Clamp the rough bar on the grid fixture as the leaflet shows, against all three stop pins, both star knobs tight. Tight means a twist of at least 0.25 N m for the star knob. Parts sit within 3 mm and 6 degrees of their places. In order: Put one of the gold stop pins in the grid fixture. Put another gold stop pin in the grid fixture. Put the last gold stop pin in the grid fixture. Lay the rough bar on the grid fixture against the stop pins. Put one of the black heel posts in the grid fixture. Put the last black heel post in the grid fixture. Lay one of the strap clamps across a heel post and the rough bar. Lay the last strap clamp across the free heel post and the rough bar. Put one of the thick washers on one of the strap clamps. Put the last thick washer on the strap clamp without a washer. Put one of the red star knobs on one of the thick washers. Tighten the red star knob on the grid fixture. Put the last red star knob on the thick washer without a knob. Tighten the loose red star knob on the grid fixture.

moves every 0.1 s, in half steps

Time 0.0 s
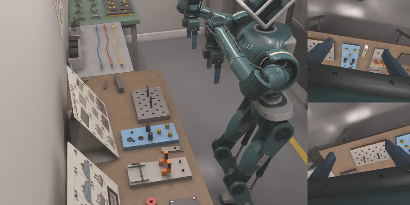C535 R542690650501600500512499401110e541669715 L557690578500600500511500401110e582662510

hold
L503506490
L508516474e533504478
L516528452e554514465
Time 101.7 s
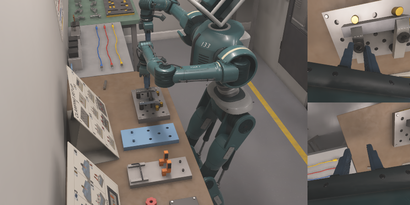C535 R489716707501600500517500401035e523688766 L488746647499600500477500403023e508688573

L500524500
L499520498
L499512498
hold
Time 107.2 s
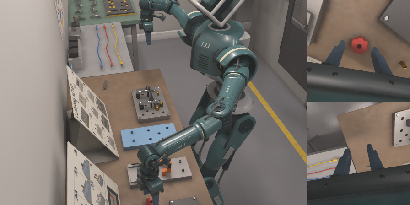C535 R489716707501600500517500401035e523688766 L490762477500600500548500412058e555696513

L501530497500522500500
L500526500500518500500
L498516501500510500500
L500506500
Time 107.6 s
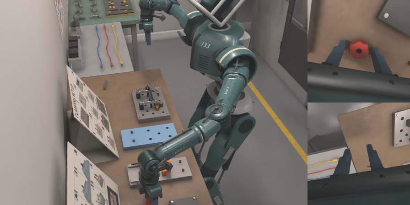C535 R489716707501600500517500401035e523688766 L490766476500600500538500408058e554698513

hold
L500500500500500500472
hold
hold
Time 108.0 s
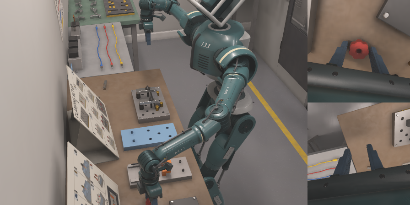C535 R489716707501600500517500401035e523688766 L490766476500600500538500408044e554699513

hold
hold
hold
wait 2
L502478499
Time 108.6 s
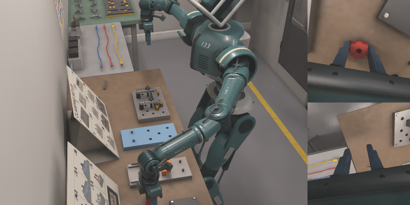C535 R489716707501600500517500401035e523688766 L491766477500600500538500408040e554699513

L503456501
L501432510500498500500
L499418522500496500500
L497412535500494500500
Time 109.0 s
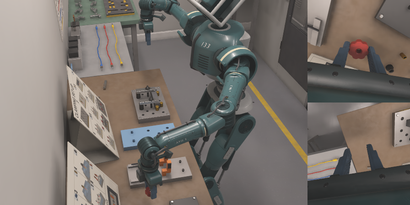C535 R489716707501600500517500401035e523688766 L491751480500600500540500408040e558693511

L498420543500492500500
L500442538500494500500e517472494
L503462527500496500500
L502482512
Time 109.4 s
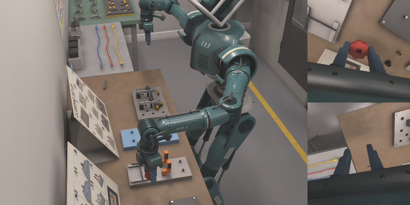C535 R489716707501600500517500401035e523688766 L491740487499600499544499410040e562688510

L501494504502498499500
hold
hold
L500500523500496500500
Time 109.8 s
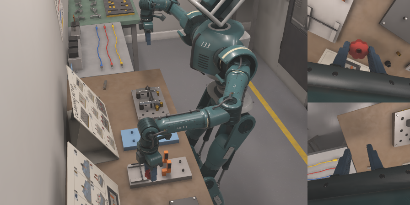C535 R489716707501600500517500401035e523688766 L491739487500600500545500411040e562687510

L498498551500490500500
L498494581500486500500
L498492600500482500500
L500490612500480500500
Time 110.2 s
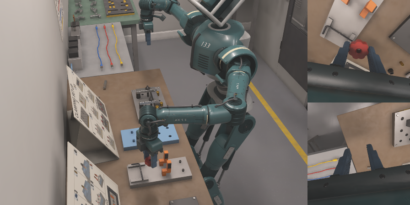C535 R489716707501600500517500401035e523688766 L490738505500600499555499416040e566688509

L500490618502478499500e506492500
L501490620502478499500
L498490619502478499500
L497490615502478499500
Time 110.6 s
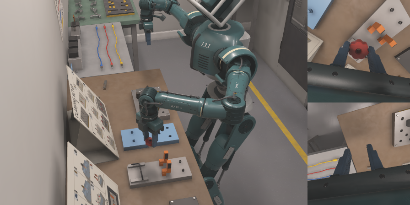C535 R489716707501600500517500401035e523689766 L490736530500600499567500426040e565687509

L500490612502478499500
L501488609500480500500e462486513
L501488609500480500500
L499492610502478499500
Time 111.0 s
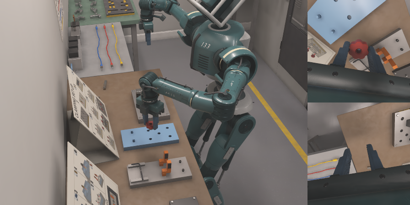C535 R489716707501600500517500401035e523689766 L491734553500600499578500437040e557684512

L499494608502478499500
L496494607502478499500
L494492606500478500500
L494496608500478500500e434484542
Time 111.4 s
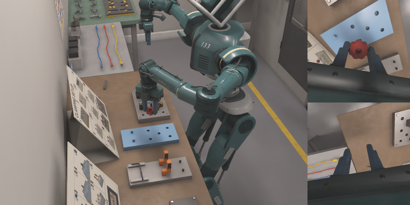C535 R489716707501600500517500401035e523689766 L490733576500600499587499451040e544683519

L498498611501480502500
L498502613502480499500
L497504615502478499500
L498506613500478500500
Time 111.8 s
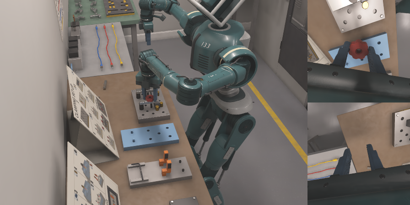C535 R489716707501600500517500401035e523688766 L490733600501600499594499465040e529681531

L499510608501478502500
L501520597501480502500
L504528581502484499500e460502562
L502534550e477506537
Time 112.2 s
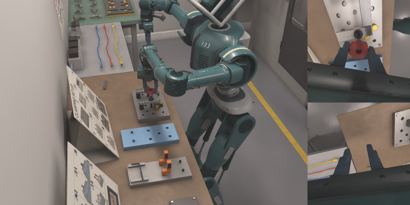C535 R489716707501600500517500401035e523688766 L490738619501600499597499477040e517681547

L500532519501496502500e490518514
L499522503e497512503
L500508500e500502500
hold
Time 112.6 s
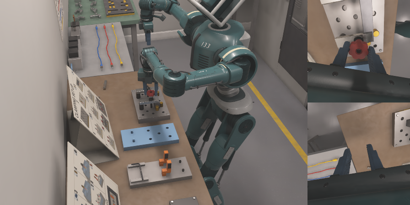C535 R489716707501600500517500401035e523688766 L490742620500600499598500478040e516683549

hold
L498500501
L499504503
L499510504
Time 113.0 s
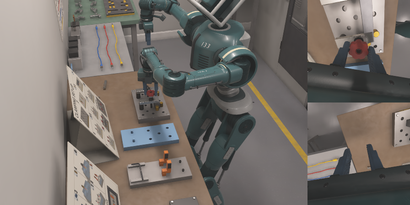C535 R489716707501600500517500401035e523688766 L490742620500600499598500478040e516683549

L499512504
L501514502
L500514500
hold
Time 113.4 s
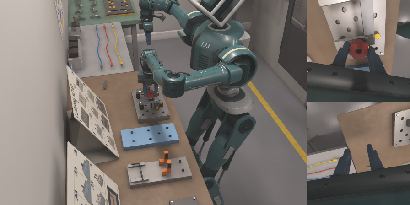C535 R489716707501600500517500401035e523688766 L490745621500600500598500478040e516685549

L502506499
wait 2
L500506500500546500500
L500506500499594498500
L500504500500614500500
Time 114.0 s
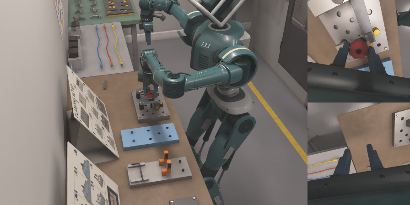C535 R489716707501600500517500401035e523688766 L490745621500600500586500448040e516686549

L500504500500614500500e500500500
L500504500500614500500
L501504502500614500500
L499504503500614500500
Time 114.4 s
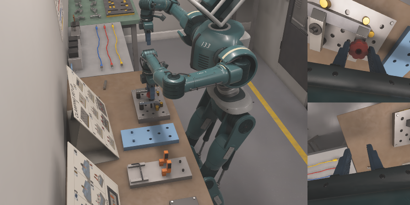C535 R489716707501600500517500401035e523688766 L491745622499600500520500402040e516686549

L499504503500616500500
L499504503500616500500e499502503
L499504504500614500500
L499504504500614500500
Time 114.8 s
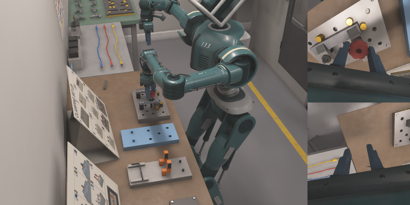C535 R489716707501600500517500401035e523688766 L493745622500600500441500419040e515687549

L499504504500616500500
L499504504500616500500e499498503
L499504504500614500500
L501504504500614500500
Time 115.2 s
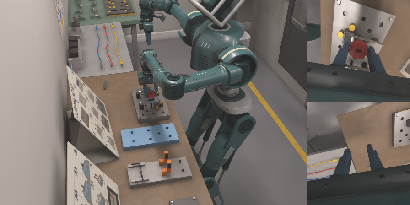C535 R489716707501600500517500401035e523688766 L493745620500600500401500489040e515687549

L501504504500616500500
L501504504500616500500e499502503
L501504504500614500500
L501504504502614499500
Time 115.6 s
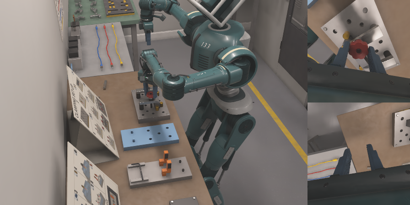C535 R489716707501600500517500401035e523689766 L493745619500600500425500566040e515688549

L501502504502616499500e500502500
L501502504500616500500
L503502501502616499500
L503502501502614499500
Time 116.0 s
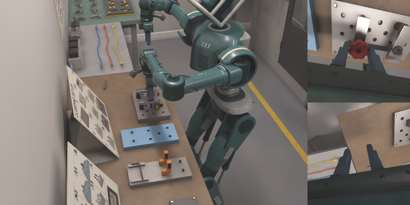C535 R489716707501600500517500401035e523689766 L491745619500600500498500600040e515688549

L503502501500614500500e500500500
L503502501500614500500
L503502501500610500500
L503502501500584500500
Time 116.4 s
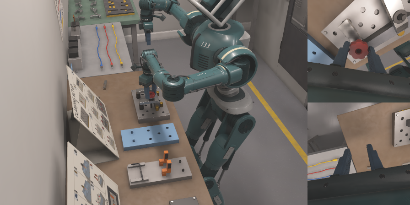C535 R489716707501600500517500401035e523688766 L490745619500600500571500570040e515689549

L503502501499554498514
L503502501499526498511
L501502502500510500500
hold
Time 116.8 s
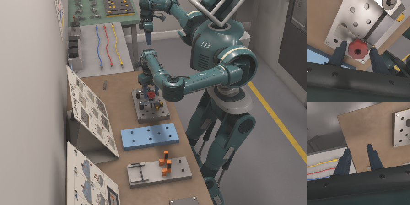C535 R489716707501600500517500401035e523688766 L490745620501600499586500550051e515689550

L500500500500492500500
L500500500500450500500e501492497
L500500500500408500500
L500500500500386500500
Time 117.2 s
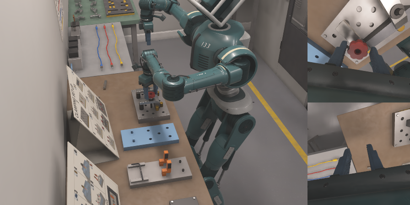C535 R489716707501600500517500401035e523688766 L491745620501600500564500576051e515688550

L500500500500382500500
L500500500500380500500e501494497
L500500500500380500500
L499500498500380500500
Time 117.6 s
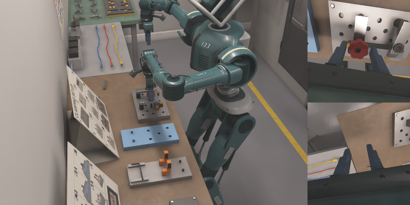C535 R489716707501600500517500401035e523688766 L492745619501600500483500598051e515688549

L499500498500382500500
L498500501500382500500e500496500
L498500501500380500500
L500500500498380501500
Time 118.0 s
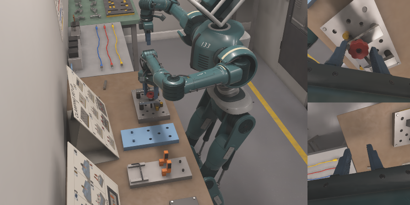C535 R489716707501600500517500401035e523688766 L493745620500600501413499550051e515688549

L501500502500382500500
L501500502500382500500e500494500
L500500500499380498500
L500500500500380500500
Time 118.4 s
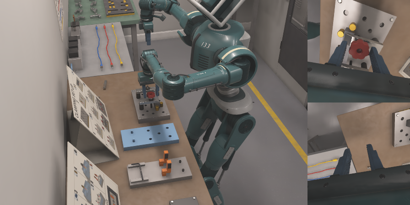C535 R489716707501600500517500401035e523689766 L493745621500600500406500465051e515687550

L500500500500380500500
L500502500500380500500e500496500
L500502500500382500500
L500500500500382500500
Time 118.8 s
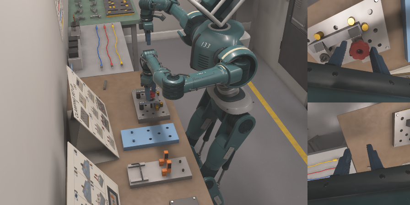C535 R489716707501600500517500401035e523688766 L492745622499600500466499406051e515687550

L502500499502380499500e502496495
L500500500500380500500
L500500500500382500500
L500500500500382500500
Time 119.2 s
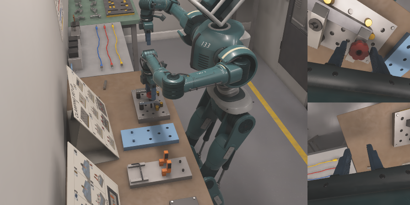C535 R489716707501600500517500401035e523688766 L491745622500600499551500414051e515687550

L500498500500386500500e501496497
L500500500500414500500
L500500500500448500479
L500500500500476500500
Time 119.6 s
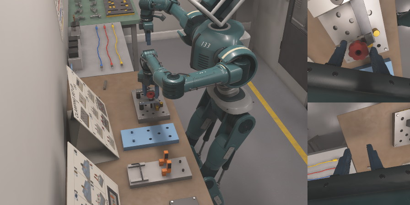C535 R489716707501600500517500401035e523688766 L490745622500600499592500461047e515686550

L500500500500492500500
hold
hold
hold
L500500500500548500500
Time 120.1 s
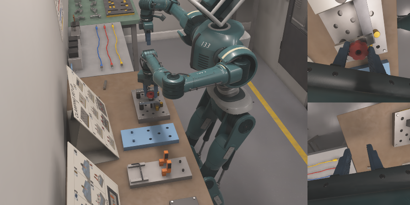C535 R489716707501600500517500401035e523688766 L490745621500600499593500464040e515686550

L500500500500598500500e500500500
L500502500500618500500
L500502500500618500500
L500502500500620500500e500502500
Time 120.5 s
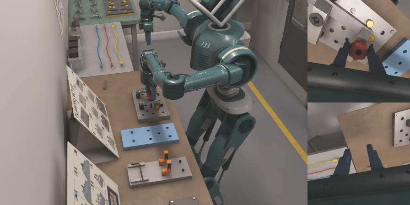C535 R489716707501600500517500401035e523688766 L491745622500600499541500409040e515687549

L499502503500620500500
L499500503500620500500
L499500503500618500500e500498500
L499500503500618500500
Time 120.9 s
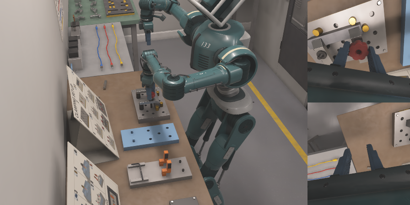C535 R489716707501600500517500401035e523688766 L493745622499600500457500410040e515687549

L499500503500620500500
L499500504500620500500
L499500504500620500500e499500503
L499500504500620500500
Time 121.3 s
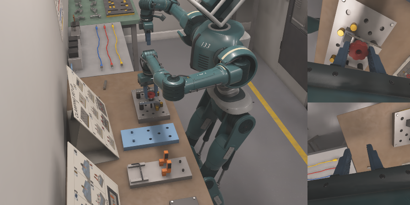C535 R489716706501600500517500401035e523688766 L493745620499600500403500475040e516688549

L499500504500620500500
L499502504500620500500
L500502506500620500500e498500505
L502502506500620500500
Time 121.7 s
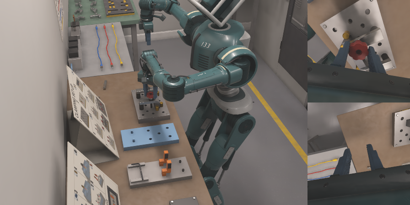C535 R489716707501600500517500401035e523688766 L493746619500600500419500559040e515688549

L504502505500620500500
L503502503500620500500
L503502503500620500500e500498500
L503502503500620500500
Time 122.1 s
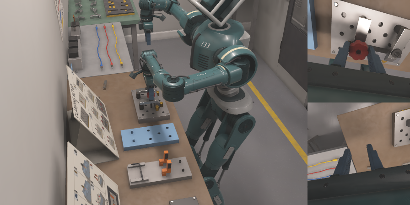C535 R489716707501600500517500401035e523688766 L491746619500600500493500600040e515689549

L503502503500620500500
L505502502500620500500
L505500502500614500500
L503500501500586500500e500496500
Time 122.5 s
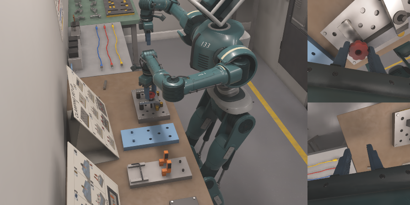C535 R489716707501600500517500401035e523688766 L490746620500600500571500570040e515689549

L503500501500554500515
L503500501500526500511
hold
hold
